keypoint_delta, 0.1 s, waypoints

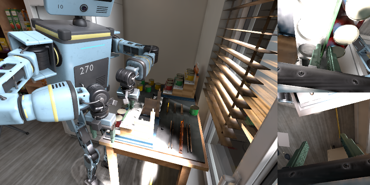R -145 444 428, 0 100 1, 96 0 -28, 77. L -40 425 652, 8 95 30, -96 -1 27, 14. Base. Camera 551, 1 46 89, 100 -2 0

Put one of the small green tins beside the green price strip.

R500500501 L501480499500500501500500501 B500500500
